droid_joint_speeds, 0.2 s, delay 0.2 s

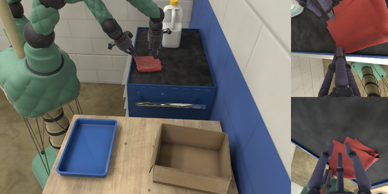R joints 14 21 46 62 -12 43 150, 595 -280 1007, 12 17 -98, 40 -91 -11, 33. L joints -46 42 39 79 -83 32 93, 491 -221 1005, 53 -9 -84, -38 -92 -14, 5. Torso joints 356. Camera -200 -1089 1677, 50 55 -67, 75 -67 0

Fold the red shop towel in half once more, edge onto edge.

[0.00, 0.00, 0.00, 0.00, 0.00, 0.00, 0.00, 0.67, -0.01, 0.01, -0.02, 0.00, 0.04, 0.02, -0.01, 0.99, 0.000]
